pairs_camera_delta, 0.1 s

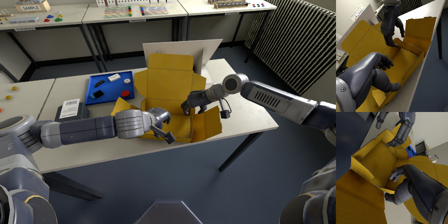R 119 -2 666, 3 44 90, -99 -9 7, 44, tips 15 17 124, 24 76 125, 6 76 125, -10 40 66, -21 39 59. L -22 67 584, 4 56 83, -47 74 -47, 56, tips 15 -11 125, 21 -83 125, 4 -83 125, -12 -83 122, -27 -86 109. Base. Head 0 52. Camera 1462, 0 -62 -79

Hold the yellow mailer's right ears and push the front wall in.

R: position x=-1 y=+10 z=+23 grip=+1 thumb thumb_x=+0 thumb_y=+0 thumb_z=+0 index index_x=+0 index_y=+0 index_z=+0 middle middle_x=+0 middle_y=+0 middle_z=+0 ring ring_x=+0 ring_y=+0 ring_z=+0 little little_x=+0 little_y=+0 little_z=+0 | L: position x=+10 y=+15 z=+22 grip=+1 thumb thumb_x=+0 thumb_y=+1 thumb_z=+0 index index_x=+0 index_y=+0 index_z=+0 middle middle_x=+0 middle_y=+0 middle_z=+0 ring ring_x=+0 ring_y=+0 ring_z=+0 | base forward=+0 left=+0 turn_left=+0.0 | head pan=+0.1 tilt=-0.2
